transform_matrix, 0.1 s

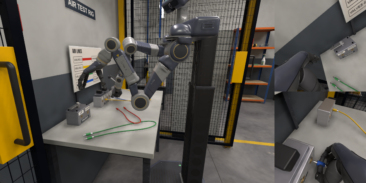R 551 -298 32, 46 18 -87, -11 -96 -25, 0, tips 17 36 105, 19 57 108, 7 45 63, -10 43 56, -22 42 51. L 498 237 262, 0 0 -100, -100 0 0, 96, tips 15 12 123, 21 -106 124, 4 -106 125, -13 -107 122, -28 -104 102. Base. Camera 210 941 430, 9 -96 -26, -100 -9 0
right matrix: 0.879 -0.107 0.464 0.551 -0.210 -0.962 0.176 -0.298 0.427 -0.253 -0.868 0.032; gripper: 0.000; thumb: 0.017 0.036 0.105; index: 0.019 0.057 0.108; middle: 0.007 0.045 0.063; ring: -0.010 0.043 0.056; little: -0.022 0.042 0.051
left matrix: 0.000 -1.000 -0.002 0.498 -1.000 0.000 -0.001 0.237 0.001 0.002 -1.000 0.262; gripper: 0.096; thumb: 0.015 0.012 0.123; index: 0.021 -0.106 0.124; middle: 0.004 -0.106 0.125; ring: -0.013 -0.107 0.122; little: -0.028 -0.104 0.102
base: 0.000 0.000 0.000

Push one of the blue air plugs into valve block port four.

right matrix: 0.888 -0.113 0.446 0.555 -0.212 -0.961 0.179 -0.299 0.409 -0.254 -0.877 0.032; thumb: 0.021 0.057 0.093; index: 0.024 0.035 0.091
left matrix: 0.000 -1.000 -0.001 0.498 -1.000 0.000 0.000 0.237 0.000 0.001 -1.000 0.262
